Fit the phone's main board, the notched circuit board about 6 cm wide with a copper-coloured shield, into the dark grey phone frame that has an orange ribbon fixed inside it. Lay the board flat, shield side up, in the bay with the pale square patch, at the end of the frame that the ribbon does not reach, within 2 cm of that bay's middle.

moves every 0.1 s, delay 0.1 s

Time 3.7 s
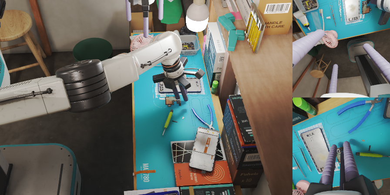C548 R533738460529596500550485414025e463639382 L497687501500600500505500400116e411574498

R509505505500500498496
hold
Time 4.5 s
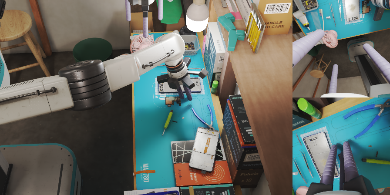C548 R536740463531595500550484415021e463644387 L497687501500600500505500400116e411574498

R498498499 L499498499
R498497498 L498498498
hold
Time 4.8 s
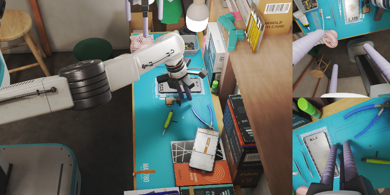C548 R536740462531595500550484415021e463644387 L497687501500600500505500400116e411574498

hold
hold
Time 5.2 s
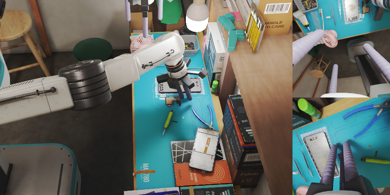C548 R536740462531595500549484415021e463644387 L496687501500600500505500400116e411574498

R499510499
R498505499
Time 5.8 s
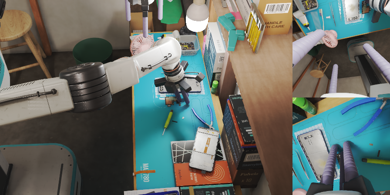C548 R533744462532595500548484414021e463645386 L497687501500600500505500400116e411574498

R489502496
R502503498
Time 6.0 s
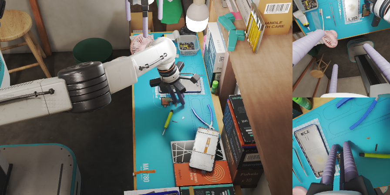C548 R530743460532595499546484413021e463642384 L496687501500600500505500400116e411574498

R505503499
R501501500
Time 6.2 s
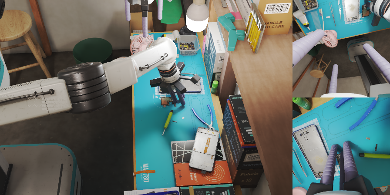C548 R530744460531595499546484413021e463643384 L496687501500600500505500400116e411574498

R495501499
R488501499
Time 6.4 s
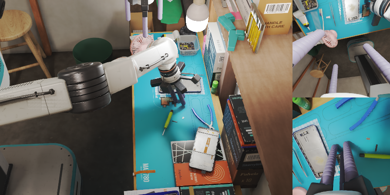C548 R530744460531595499546484413021e463643384 L496687501500600500505500400116e411574498

R478501499
R475501499
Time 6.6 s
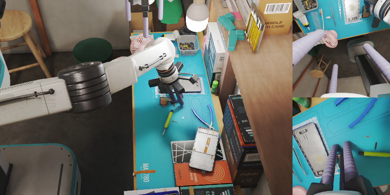C548 R528744460532595499546484412021e463642383 L497687501500600500505500400116e411574498

R487502499
R501502499
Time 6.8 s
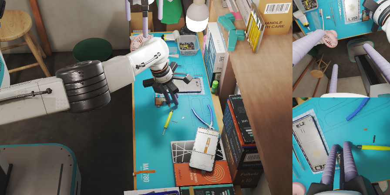C548 R523743460532595499546484413021e463640382 L496687501500600500505500400116e411574498

R505502499
R503501499
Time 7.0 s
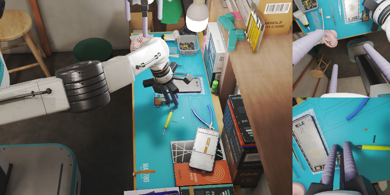C548 R524744460531595499546484413021e463640382 L496687501500600500505500400116e411574498

hold
hold
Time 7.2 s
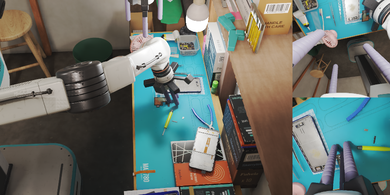C548 R525744460531595499546484413021e463640382 L496687501500600500505500400116e411574498

R496501500
R490501502500499499500
R480501501500499500500
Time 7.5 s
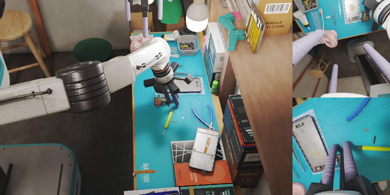C548 R525744460531595499546484413021e463640382 L496687501500600500505500400116e411574498

R474502500500501501500
R486502499
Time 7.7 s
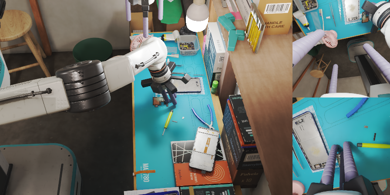C548 R521744460532595500547484413021e463639381 L497687501500600500505500400116e411574498

R501502499
R505502499
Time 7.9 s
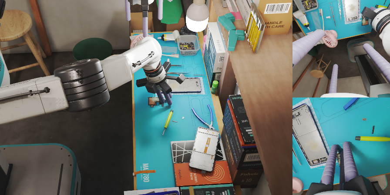C548 R518744460531595499546484412021e463638381 L496687501500600500505500400116e411574498

R502502499
R496502500
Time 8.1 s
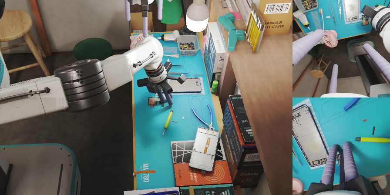C548 R519744460531595499546484412021e463638381 L496687501500600500505500400116e411574498

R488502500
R477502499
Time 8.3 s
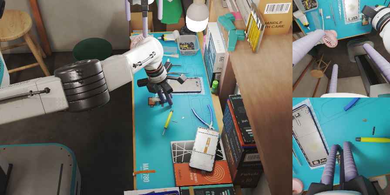C548 R519744460531595499546484412021e463638381 L496687501500600500505500400116e411574498

R472502499
R486502499
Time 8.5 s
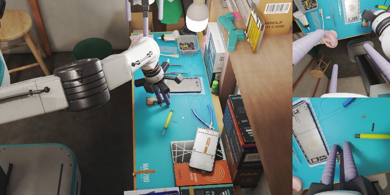C548 R515744460531595499546484412021e463636380 L497687501499600500505500400116e411574498

R501503498
R505502499
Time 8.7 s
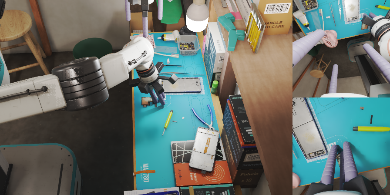C548 R512744460531595499546484412021e463635380 L496687501500600500505500400116e411574498

R503502499
R496502499
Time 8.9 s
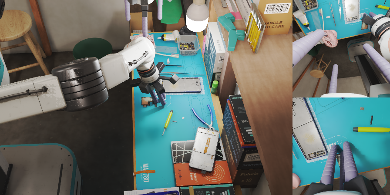C548 R512744460530595499546485413021e463636380 L496687501500600500505500400116e411574498

R488502499
R478502499
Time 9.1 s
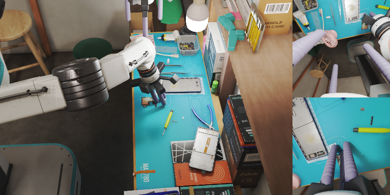C548 R512744460531595499546484412021e463636380 L497687501500600500505500400116e411574498

R472502499
R485503498
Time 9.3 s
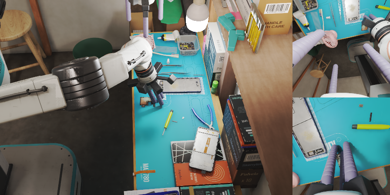C548 R509744460532595499546484412021e462634379 L497687501499600500505500400116e411574498

R501503499
R505504498
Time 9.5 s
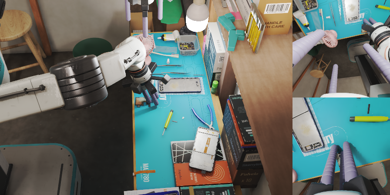C548 R506744460532595499546484412021e462633379 L496687501500600500505500400116e411574498

hold
hold
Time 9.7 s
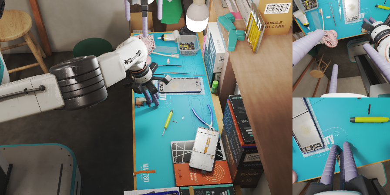C548 R506744460531595499546485412021e462634379 L496687501500600500505500400116e411574498

R498502499500499499500
R493502499
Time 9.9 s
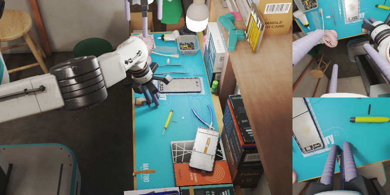C548 R506744460530595499546485412021e462634379 L496687501500600500505500400116e411574498

R486502499 L499499499
R481502500500501500500
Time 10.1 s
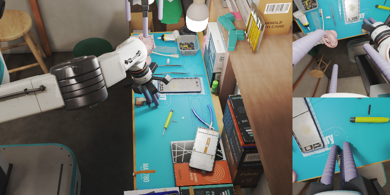C548 R506744460531595499546484413020e462633378 L497687501500600500505500400116e411574498

R482502500
R486502499 L499499500
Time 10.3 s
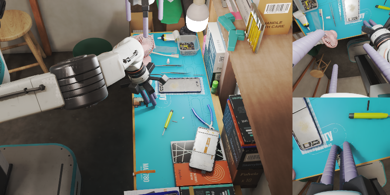C548 R503744460532595499546484412021e462632378 L497687501500600500505500400116e411574498

R496502499
R503503499
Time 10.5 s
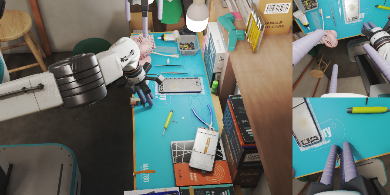C548 R501744460532595499545484412021e462631378 L496687501500600500505500400116e411574498

R504502499
L499499499
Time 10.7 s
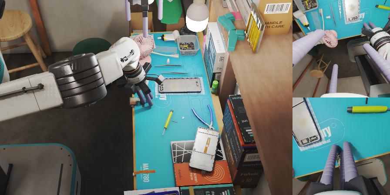C548 R500744460531595499546484412021e462632378 L496687501500600500505500400116e411574498

hold
R502502499
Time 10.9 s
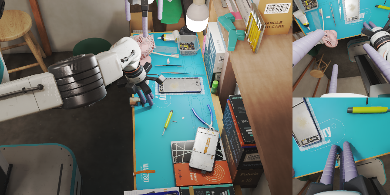C548 R501744460531595499546485412021e462632378 L496687501500600500505500400116e411574498

R501502499
R498502498500501499500
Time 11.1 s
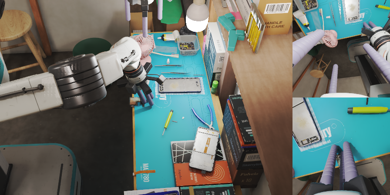C548 R501744460531595499546485412021e462632378 L496687501500600500505500400116e411574498

R495502498
R494502498
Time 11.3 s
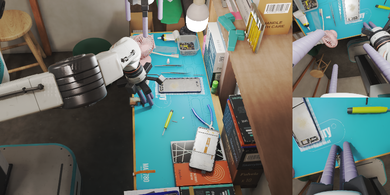C548 R501744460531595499545484412021e462632378 L497687501500600500505500400116e411574498

R494501499
R498497499
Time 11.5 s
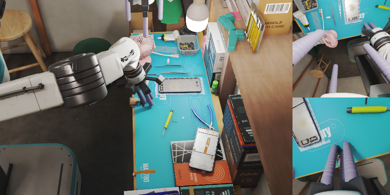C548 R501744459532595499545484412020e462631378 L497687501500600500505500400116e411574498

R499493500500500500540 L499499499
R487489502500497496540
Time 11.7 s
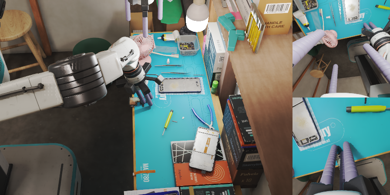C548 R500743459531595499545484412021e462631378 L496687501500600500505500400116e411574498

R472489503500494493540
R471494503500495493540
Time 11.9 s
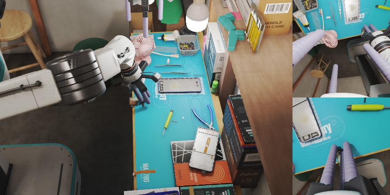C548 R498742460534594499546483413021e461629378 L497687501500600500505500400116e411574498

R478500502500496495536
R488502501
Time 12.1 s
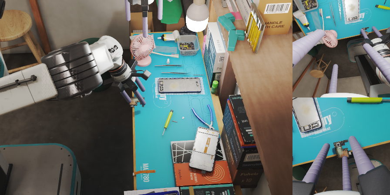C548 R490740461540592501549480415067e460625379 L496687501500600500505500400116e411574498

hold
R499499499 L499499499
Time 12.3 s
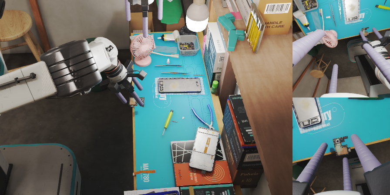C548 R488741461541591502550479416074e459624380 L497687501500600500505500400116e411574498

hold
R499500499
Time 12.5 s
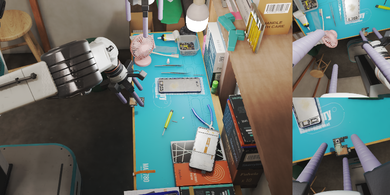C548 R488741461541591502550480416074e459624380 L497687501500600500505500400116e411574498

R500504500
R500507500
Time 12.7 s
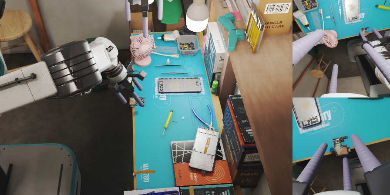C548 R488741461541591502550480416074e459625380 L496687501500600500505500400116e411574498

R500506500
R499503499
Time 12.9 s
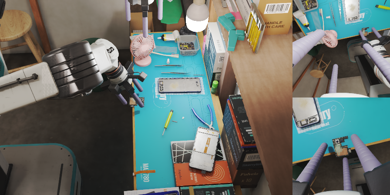C548 R489743461540591502550479416074e460626381 L496687501500600500505500400116e411574498

R499501499500499499500
hold
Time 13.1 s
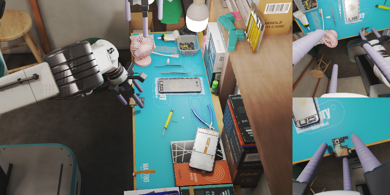C548 R489744461541591502550479416074e460626381 L496687501500600500505500400116e411574498

R500500499500500500500
R500500499500500500481
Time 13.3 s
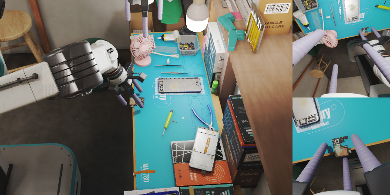C548 R488744461541591502551479416074e460626381 L496687501500600500505500400116e411574498

hold
hold
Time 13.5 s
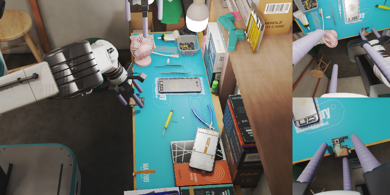C548 R488744461541591502551479416064e460626381 L496687501500600500505500400116e411574498

R501500499500500500493
hold
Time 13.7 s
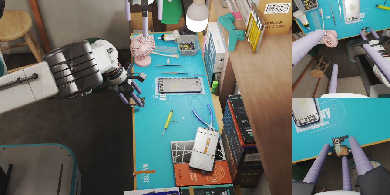C548 R488744461541591502551479416058e460626381 L496687501500600500505500400116e411574498

hold
R501496499
